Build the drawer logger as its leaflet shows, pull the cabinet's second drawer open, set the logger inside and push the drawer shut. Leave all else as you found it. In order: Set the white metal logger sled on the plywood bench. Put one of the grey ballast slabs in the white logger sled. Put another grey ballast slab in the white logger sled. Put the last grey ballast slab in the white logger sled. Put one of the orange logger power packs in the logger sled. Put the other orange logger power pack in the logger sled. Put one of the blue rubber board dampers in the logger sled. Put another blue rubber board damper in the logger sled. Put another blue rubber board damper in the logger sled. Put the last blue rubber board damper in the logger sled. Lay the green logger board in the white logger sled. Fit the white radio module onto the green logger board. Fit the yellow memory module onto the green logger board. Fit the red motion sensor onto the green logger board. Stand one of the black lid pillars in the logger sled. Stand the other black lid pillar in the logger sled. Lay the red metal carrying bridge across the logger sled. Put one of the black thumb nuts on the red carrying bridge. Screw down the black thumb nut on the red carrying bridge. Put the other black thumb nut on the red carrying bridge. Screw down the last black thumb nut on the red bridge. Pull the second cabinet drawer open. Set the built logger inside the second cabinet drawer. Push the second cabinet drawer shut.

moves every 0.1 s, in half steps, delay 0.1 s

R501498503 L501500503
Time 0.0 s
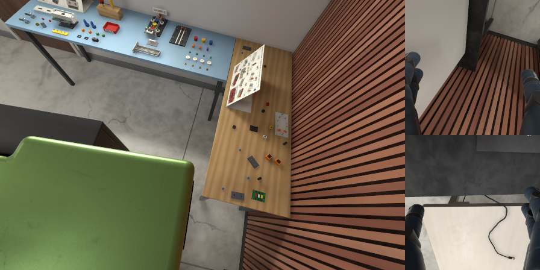C566 R359736110500600500486500401126t500425646i512574647m488574647e368650173 L530715167530588462519533592126t500575645i512426647m488426647e474673249

R502508508496506503500 L490500501502508501500
R505522519493516505500 L475502500503520502500
R506542542487530511500 L450504500509538505500
R508560568482546515500 L437506502510548506500
R506554572483546514500 L448504503509540505500
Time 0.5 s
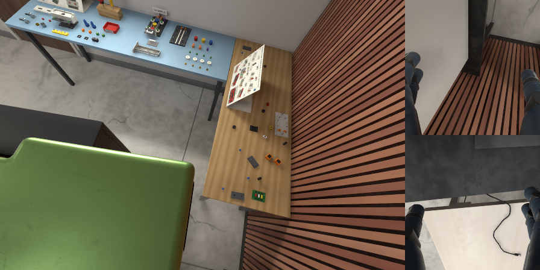C566 R360741114496600496476495403126t500425646i512574647m488574647e368654178 L526716167524589462530531590126t500575645i512426647m488426647e474673251

R505534553
hold
hold
hold
R500500500
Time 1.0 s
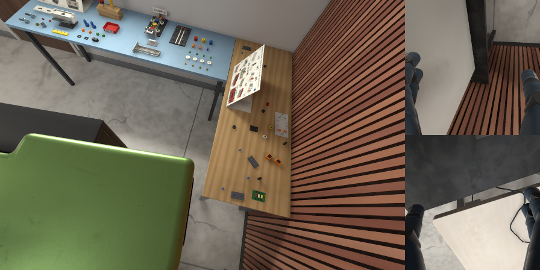C566 R360746121490599491461488409126t500425646i512574647m488574647e370664192 L520716167517591462542529586126t500575645i512426647m488426647e476672254

R501502507497502501500t500505500i500495500m500495500 L498500499500502500500t500495500i500505500m500505500
R504508525494512503500t500512500i500488500m500488500 L490502494502510501500t500488500i500512500m500512500
R509514550491526504500i500489500m500489500 L477506483505524503500t500488500i500512500m500512500
R518518588487544507500t500511499i500490499m500490499 L460512473510540503500t500489500i500511500m500511500
R526514618484558507500t500511500i500489500m500489500 L442514468513556505500t500489500i500511500m500511500
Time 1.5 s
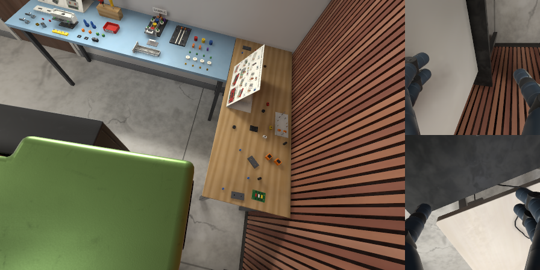C566 R361748125488599489453484413109t500436646i512562647m488562647e371667197 L518717165513592462548528583108t500563646i512438647m488438647e476672254

R534502645484566507500t500511500i500489500m500489500 L426514473516568504500t500489500i500511500m500511500
R535486659486570504500t500512500i500488500m500488500 L416514483518576505500t500489500i500511500m500511500
R534466665488568500500t500511500i500489500m500489500 L410512505519580503500t500489500i500511500m500511500
R533452667490564497500t500511500i500489500m500489500 L410510526519582503500t500489500i500511500m500511500
R533438663492560493500t500503500i500498500m500498500 L416506552520582502500t500499500i500501500m500501500
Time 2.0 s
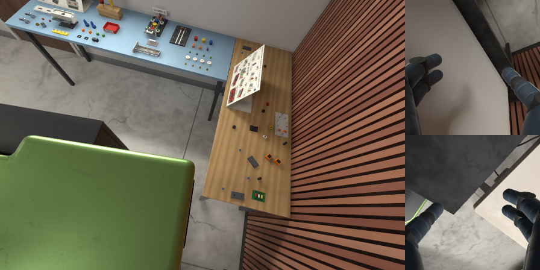C566 R368745157478597488419475447072t500455646i512544647m488544647e377677240 L500720162493596474584520550072t500545646i512456647m488456647e484672254

R536430657495558493500t500512498i500491499m500491499 L428500572520580502500t500492499i500506499m500506499
R539418652496554491500t500502500i500499500m500499500 L447494592521572500500t500496500i500504500m500504500
R541410644499552490500t500512498i500490499m500490499 L467488601521560500500i500505500m500505500
R542406631500546488500t500499500i500499500m500499500 L485486590517542498500t500492499i500507500m500507500
R541410612501542489500 L495488571512528500500t500484497i500512498m500512498
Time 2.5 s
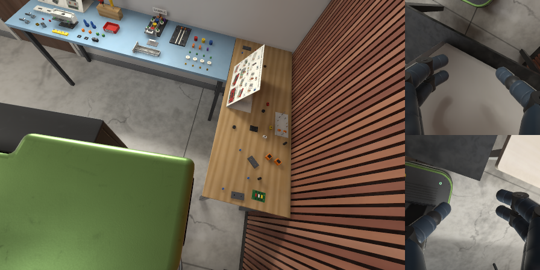C566 R375729188480598493404479482054t500465644i512536646m488536646e382671274 L490719179485599493598516508059t500538646i512462647m488462647e491667267

R533426585501532489500t500495501 L500492541t500501500i500499500m500499500
R524444559502524492500
R514468533 L500498504i500494501m500494501
hold
hold
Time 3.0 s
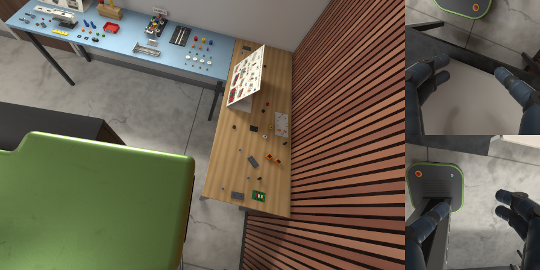C566 R380719200484599496401484498060t500460645i512538646m488538646e383664287 L490718185484599496599516503060t500539646i512462647m488462647e492664271

hold
hold
E497500
E479498
E449494
E416491
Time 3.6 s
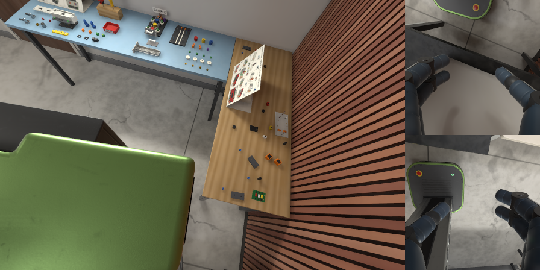C566 R380719200484599497401484498060t500460645i512538646m488538646e383664287 L490718185484599497599516503060t500539646i512462647m488462647e492664271

E393488
E388488
E403490
E435493
hold
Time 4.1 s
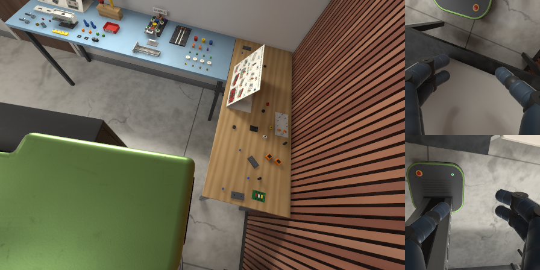C566 R380719200484599497401484498060t500460645i512538646m488538646e383664287 L490718185484599497599516503060t500539646i512462647m488462647e492664271

hold
hold
hold
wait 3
B500500502
B499501506
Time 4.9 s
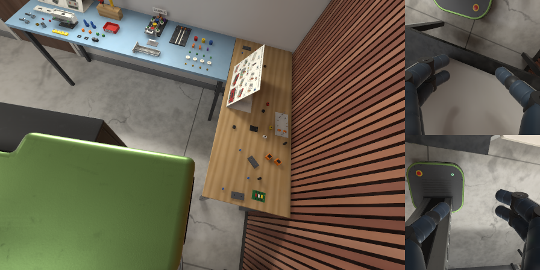C566 R380719200484599497401484498060t500460645i512538646m488538646e383664287 L490718185484599497599516503060t500539646i512462647m488462647e492664271

B499502512
B499502518
B498503524
B497504529
B497505534
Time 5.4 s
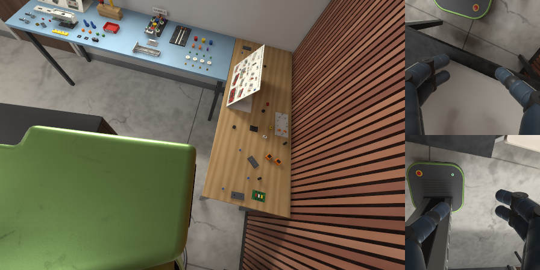C566 R385719197485599496402484491060t500460645i512538646m488538646e382664284 L495718189485599496598516509060t500539646i512462647m488462647e492664276

B497505539
B496506544
B496506549
B495507554
B495507558
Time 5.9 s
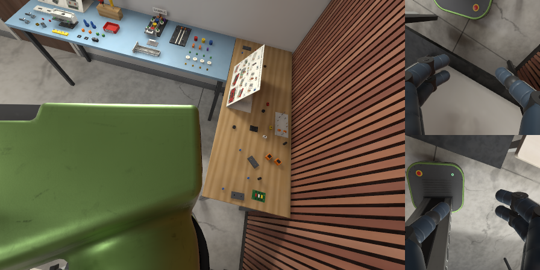C566 R398719192485599493404484476060t500460645i512538646m488538646e381664276 L507718201485599493596516525060t500539646i512462647m488462647e490664288

B494508562
B494509566
B494509569
B494509572
B493510576
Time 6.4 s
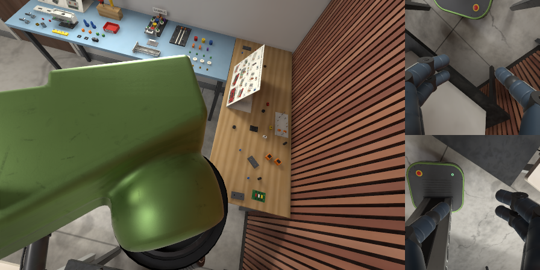C566 R418719188487599490413484453060t500460645i512538646m488538646e381664265 L522718223488599490587516547060t500539646i512462647m488462647e485664303

B493510579
B493510581
B492511582
B492511584
B492511586
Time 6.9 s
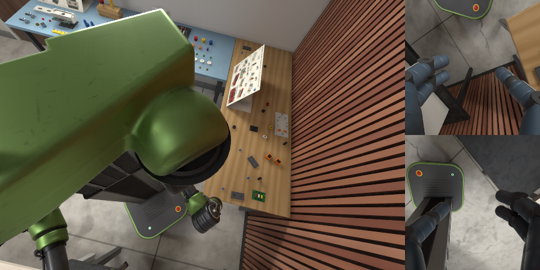C566 R443719189491599487431484430060t500460645i512538646m488538646e385664252 L532718254491599487569516571060t500539646i512462647m488462647e472664320

B492511587
B492511587
B492511587
B492511587
B492511586
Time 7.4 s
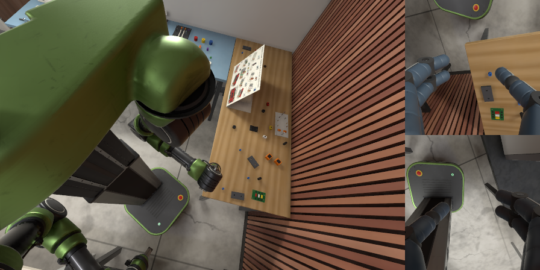C566 R469719199496599484457484411060t500460645i512538646m488538646e394664240 L533718290496599484543516589060t500539646i512462647m488462647e455664333

B492511585
B492511584
B493510583
B493510581
B493510579
